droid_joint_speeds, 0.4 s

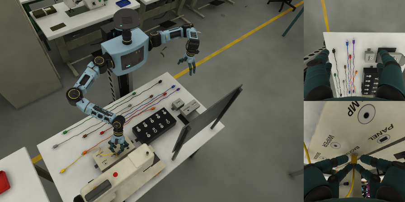R joints 80 68 -93 99 51 -73 -5, 549 -429 91, 38 -38 -85, 71 71 0, 21, tips 19 -19 109, 19 19 109, -19 8 130, -19 -11 132. L joints 105 77 -81 121 -74 108 46, 372 309 276, 0 0 -100, 100 0 0, 112, tips 19 66 131, 19 -66 131, -19 -66 131, -19 66 131. Torso joints 679. Base. Camera 969 -558 1306, -41 38 -83, 61 79 6

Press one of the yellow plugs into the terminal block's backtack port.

[0.00, -0.01, 0.00, -0.01, 0.00, 0.00, 0.00, 0.81, 0.000, 0.000, 0.000, 0.000, 0.000, 0.000, 0.000, 0.042, 0.011, 0.000, 0.000, 0.000, 0.00, 0.00, 0.00, 0.00, 0.00, 0.00, 0.00, 0.00, 0.000, 0.000, 0.000, 0.000, 0.000, 0.000, 0.000, 0.000, 0.000, 0.000, 0.000, 0.000, 0.000, 0.000, 0.000, 0.000]
